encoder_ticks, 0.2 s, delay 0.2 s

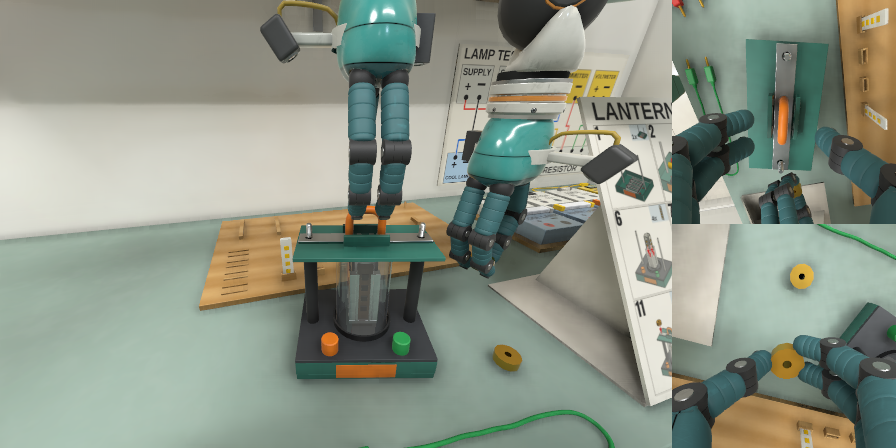R joints 97 75 -100 115 95 -67 -52, 404 -261 921, 0 0 -100, -33 94 0, 16, tips 0 -17 145, 12 15 146, -12 17 146. L joints 107 15 -78 73 -80 87 64, 420 -119 1005, 0 1 -100, 96 -26 0, 45, tips 0 32 146, 12 -30 147, -12 -30 147. Torso joints 486. Base. Head -16 24. Camera 197 -25 1078, 88 -25 -41, -27 -96 0
3153,2898,913,3359,3130,1286,1461,16,0,-17,145,12,15,146,-12,17,146,3268,2220,1157,2878,1141,3042,2777,45,0,32,146,12,-30,147,-12,-30,147,486,0,0,2048,1867,2321

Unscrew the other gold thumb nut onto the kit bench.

3092,2866,897,3339,3071,1337,1489,0,0,-10,142,12,11,145,-12,11,144,3268,2221,1157,2879,1140,3042,2776,46,0,32,146,12,-31,147,-12,-31,147,486,0,0,2048,1868,2321
